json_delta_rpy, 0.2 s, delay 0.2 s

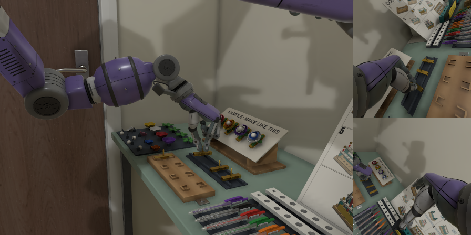R 493 -163 372, 0 0 -100, 95 30 0, 96, tips 15 -12 123, 21 106 124, 4 106 125, -13 107 122. L 542 139 52, 2 0 -100, -73 69 -1, 0, tips 15 -36 125, 17 -51 125, 6 -44 71, -10 -41 63. Base. Camera 83 -458 339, 51 82 -27, 85 -53 1

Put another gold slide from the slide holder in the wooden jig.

{"left": {"position": {"x": -31.4, "y": 5.0, "z": -2.6}, "rotation": {"roll": -0.9, "pitch": -0.8, "yaw": 0.1}, "grip": 0.01}}
